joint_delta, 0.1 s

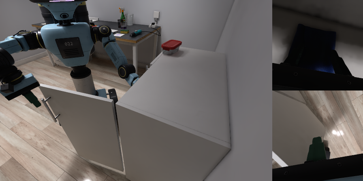R joints 91 32 -81 86 94 -89 29, 517 -126 771, 6 19 -98, 43 -89 -15, 0. L joints 47 15 32 31 -33 -36 27, 620 572 486, 50 50 -71, 71 -70 1, 66. Torso joints 13. Camera 1031 169 1155, -76 23 -61, 29 96 -1

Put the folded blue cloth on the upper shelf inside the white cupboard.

L451462510637538432446500
